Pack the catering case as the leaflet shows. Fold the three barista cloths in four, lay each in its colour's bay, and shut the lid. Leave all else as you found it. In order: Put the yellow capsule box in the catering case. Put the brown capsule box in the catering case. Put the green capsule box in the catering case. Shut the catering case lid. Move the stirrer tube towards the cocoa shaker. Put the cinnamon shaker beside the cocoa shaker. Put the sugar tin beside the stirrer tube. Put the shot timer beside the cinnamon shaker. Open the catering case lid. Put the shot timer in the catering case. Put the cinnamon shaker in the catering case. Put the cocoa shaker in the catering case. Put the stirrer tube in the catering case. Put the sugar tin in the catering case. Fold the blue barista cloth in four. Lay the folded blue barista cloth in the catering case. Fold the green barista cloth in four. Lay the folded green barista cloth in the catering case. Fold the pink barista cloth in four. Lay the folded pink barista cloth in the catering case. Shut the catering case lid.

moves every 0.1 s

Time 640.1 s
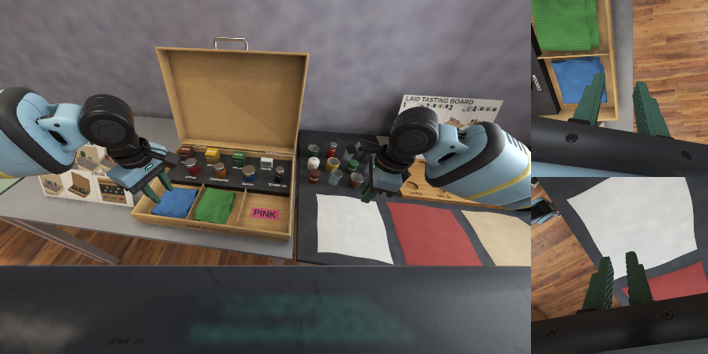C548 R568605322501600500536499593015e626568275 L430598319499600500458500409033e366538277 E500549

B501511501
B501512501
B501514500
B501516500
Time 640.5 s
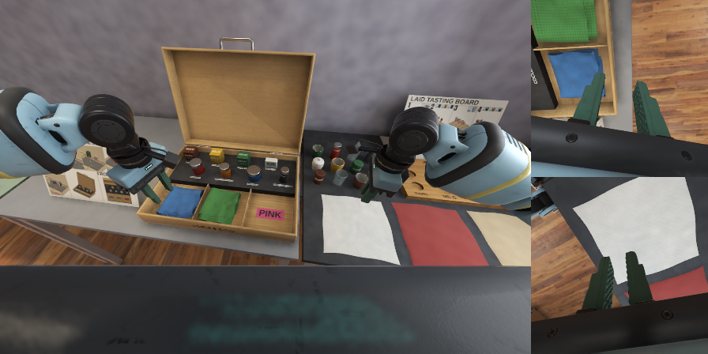C548 R568605322501600500536499593015e626567275 L430598319499600500458500409033e366538277 E500549

B501517501
B502518501
B502520500
B502521500
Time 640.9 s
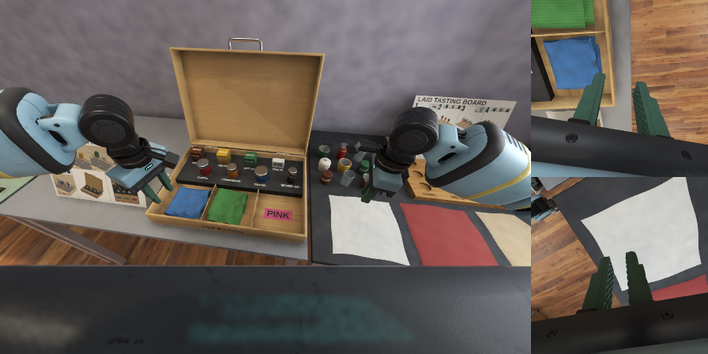C548 R568605322501600500536499593015e626568275 L430598319499600500458500409033e366538277 E500549

B502523501
B502524501
B502525501
B502526501
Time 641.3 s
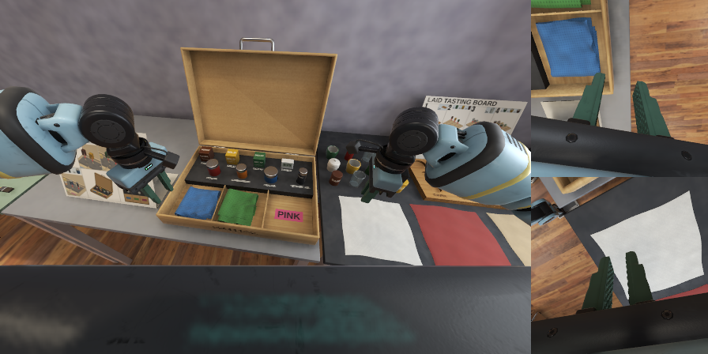C548 R568605322501600500536499593015e625568275 L430598319499600500458500409033e365538277 E500549

B502528501
B502529501
B502530501
B502531501
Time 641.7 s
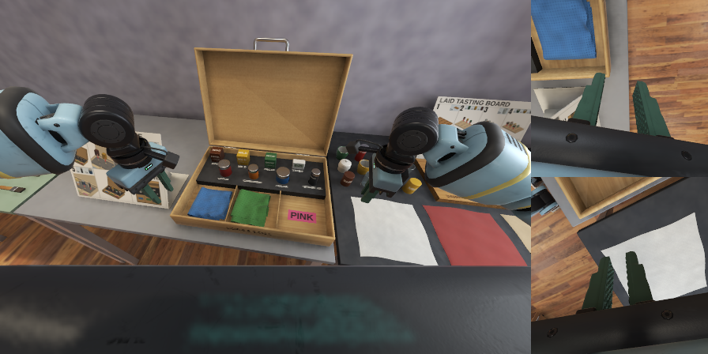C548 R568605322501600500536499593015e626568275 L430598319499600500458500409033e366538277 E500549

B503532501
B503533501
B503534501
B503535501
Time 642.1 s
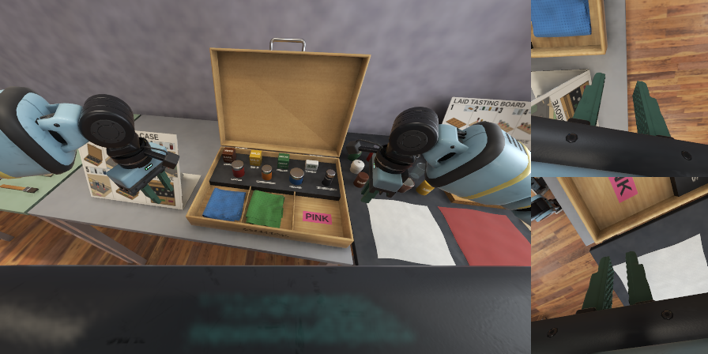C548 R568605322501600500535499593015e624568275 L430598319499600500458500409033e364538277 E500549

B503535501
B503536501
B503537501
B503538501
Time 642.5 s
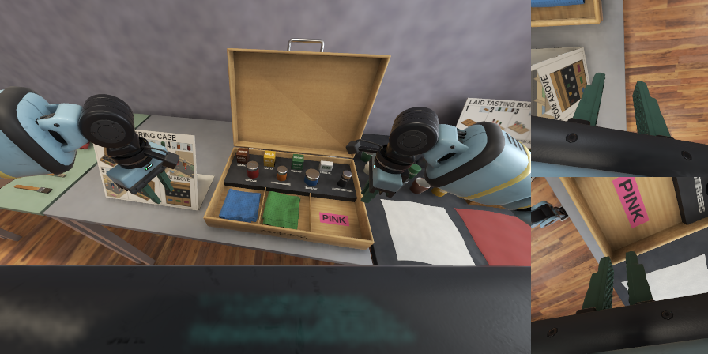C548 R568605322501600500535499593015e626567275 L430598319499600500458500409033e366538277 E500549

B503538501
B503538501
B503539501
B503540501
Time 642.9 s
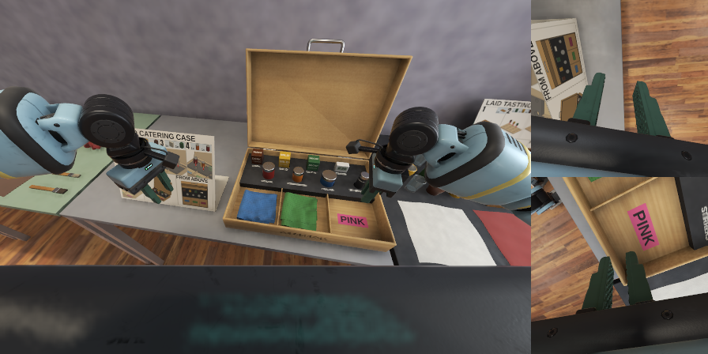C548 R568605322501600500536499593015e624567275 L430598319499600500458500409033e364538277 E500549

B503540501
B503540502
B503541502
B503541501
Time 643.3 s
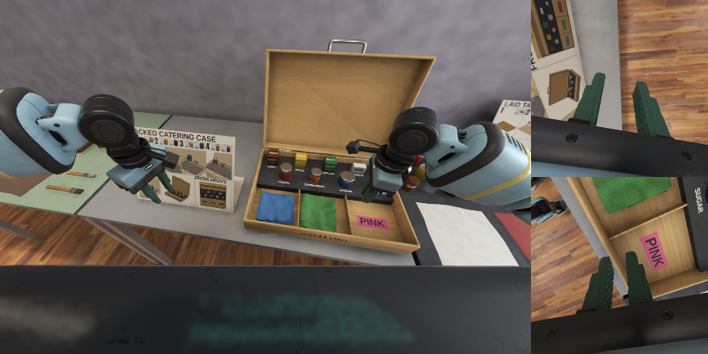C548 R568605322501600500536499593015e626567275 L430598319499600500458500409033e366538277 E500549

B503541501
B503540501
B503540501
B504541501
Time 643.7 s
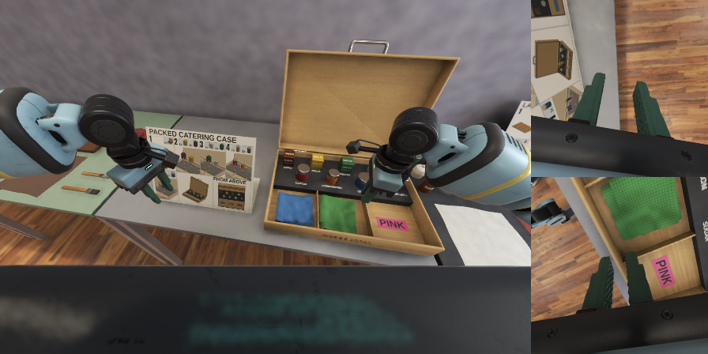C548 R568605322501600500536499593015e626567275 L430598319499600500458500409033e366538277 E500549

B504541501
B503540501
B503539502
B503539502
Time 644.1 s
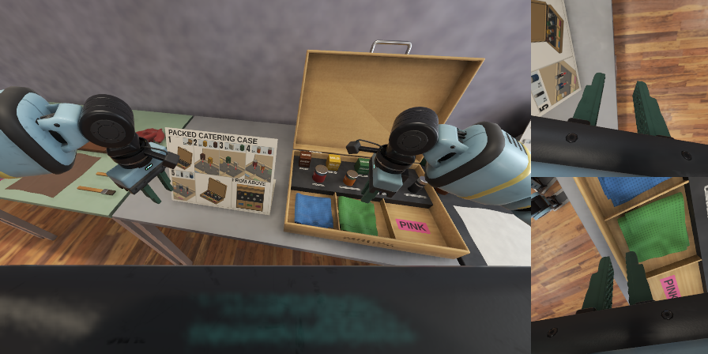C548 R568605322501600500536499593015e627568275 L430598319500600500458500409033e366538277 E500549

L501500500 B503539501
B503539501
B503539501
B503537501
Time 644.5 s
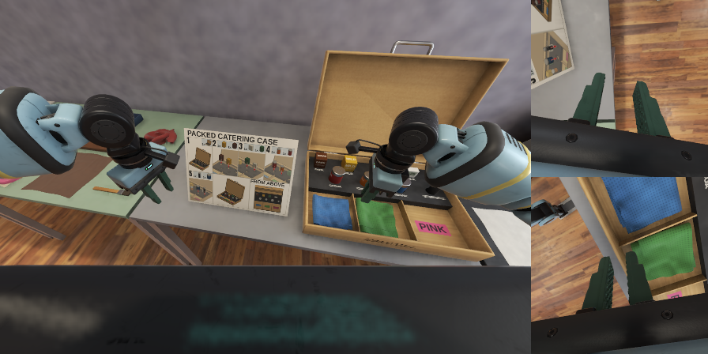C548 R568605322501600500536499593015e627568275 L430598319500600500458500409033e366538277 E500549

B503537501
B503536501
B503535501
B503534501
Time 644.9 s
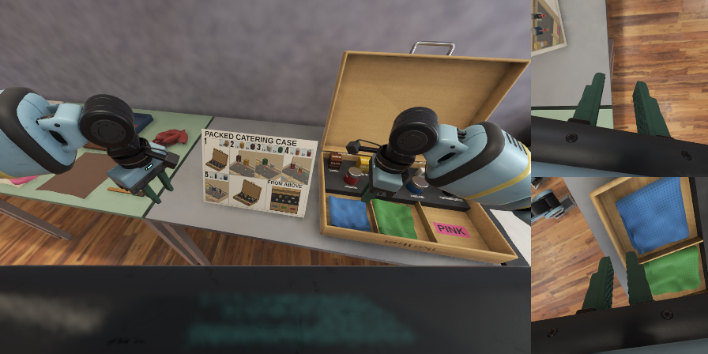C548 R568605322501600500535499593015e626567275 L430598319500600500458500409033e366538277 E500549

B502534501
B502533501
B502531501
B503530501
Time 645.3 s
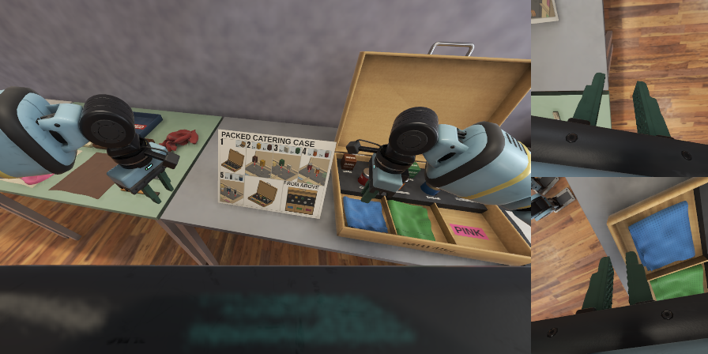C548 R568605322501600500536499593015e625568275 L430598319500600500458500409033e365538277 E500549

B503530501
B502529501
B502527501
B502525501
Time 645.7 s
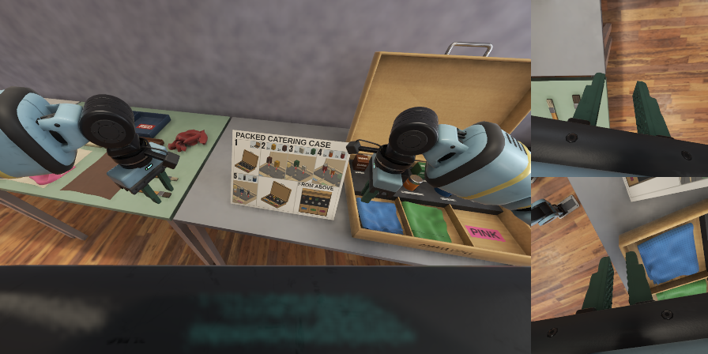C548 R568605322501600500536499593015e627568275 L430598319500600500458500409033e367538277 E500549

B502524501
B502524501
B502522500
B502521500
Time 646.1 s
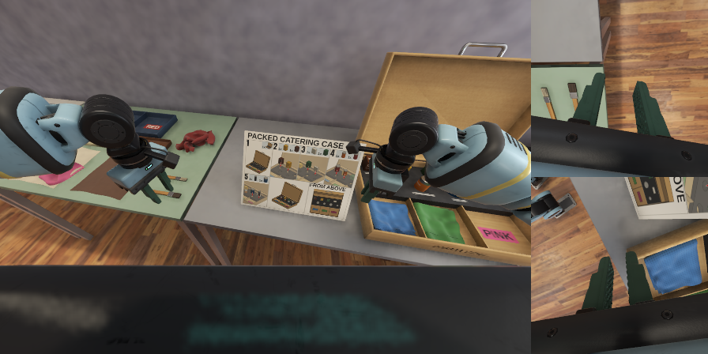C548 R568605322501600500535499593015e626567275 L430598319500600500458500409033e366538277 E500549

B501519501
B501518501
B501516500
B501515500
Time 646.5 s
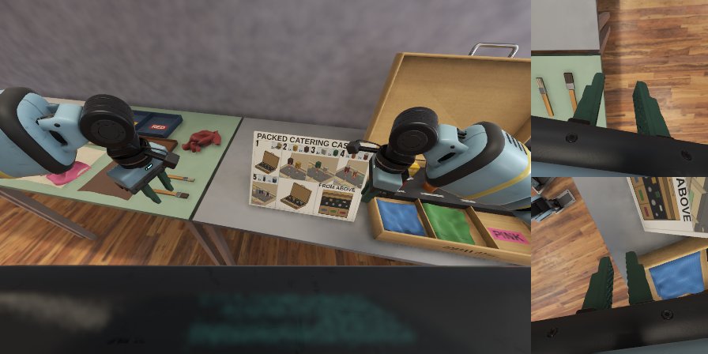C548 R568605322501600500536499593015e626568275 L430598319499600500458500409033e365538277 E500549

B501514501
B501512501
B501510500
B501509500
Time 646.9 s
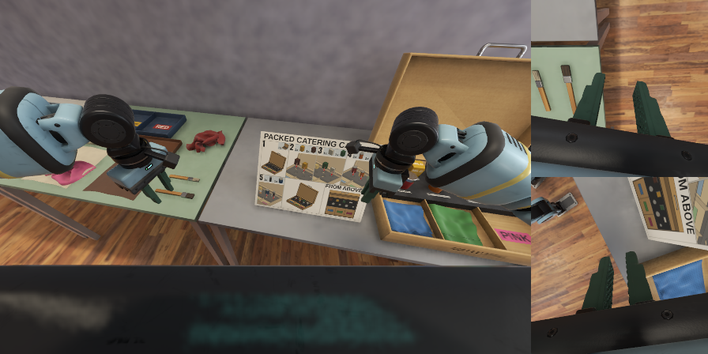C548 R568605322501600500536499593015e627568275 L430598319500600500458500409033e366538277 E500549

B501507500
B501505500
B500504500
hold
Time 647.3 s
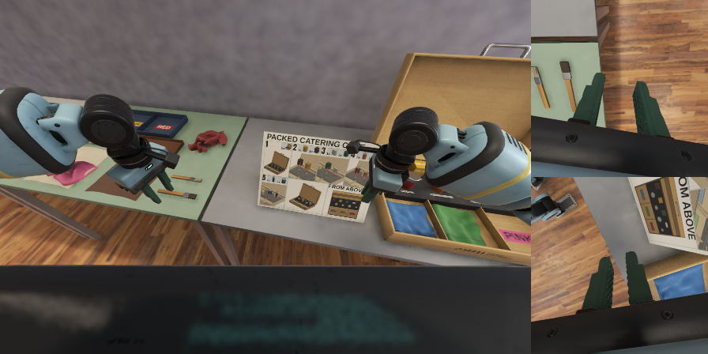C548 R568605322501600500536499593015e626567275 L430598319500600500458500409033e366538277 E500549

B500501500
B500501500
B500503500
B501504500
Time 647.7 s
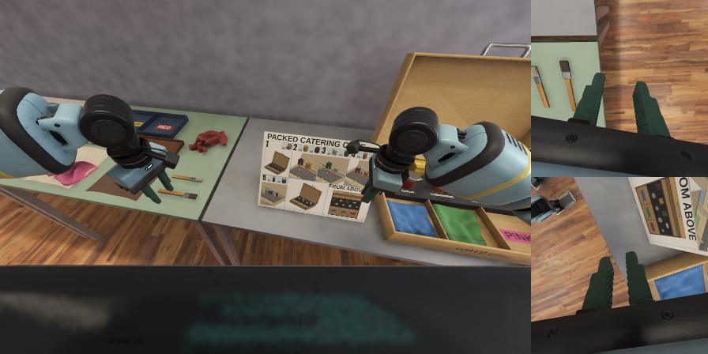C548 R567605322501600500535499593015e626567275 L430598319499600500458500409033e366538277 E500549

B501506500
B501508500
B501509500
B501510500
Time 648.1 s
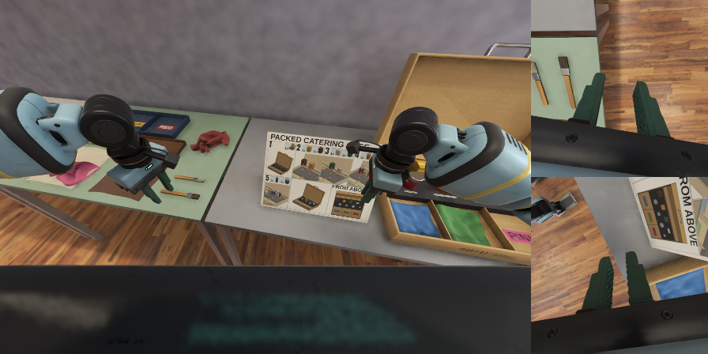C548 R568605322501600500535499593015e626567275 L430598319499600500458500409033e366538277 E500549

B502512500
B502514500
B502515500
B502516500
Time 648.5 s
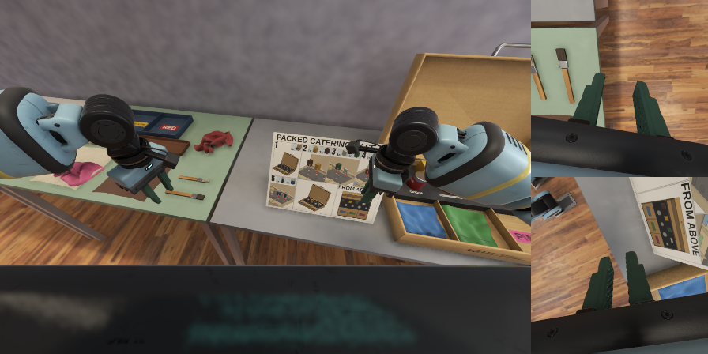C548 R568605322501600500535499593015e625568275 L430598319499600500458500409033e365538277 E500549

B502518500
B502520500
B502521500
B503522501
